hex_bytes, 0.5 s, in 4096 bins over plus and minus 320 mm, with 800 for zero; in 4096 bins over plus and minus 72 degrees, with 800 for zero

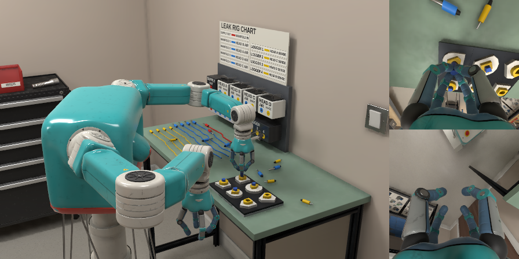R -2 653 975, 0 100 0, 98 0 20, 41, tips 0 -28 123, 28 0 123, 0 27 123, -27 0 123. L 164 685 1424, 1 100 2, 98 -1 -18, 7, tips 0 10 123, 11 0 123, 0 -10 122, -9 0 123. Base. Camera 752, -1 35 94, 100 2 0

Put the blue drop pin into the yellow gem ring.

800800800800800800ACE800800800800800800800800800800800800800801828800800800FFF800800800800800800800800800800800800800800800
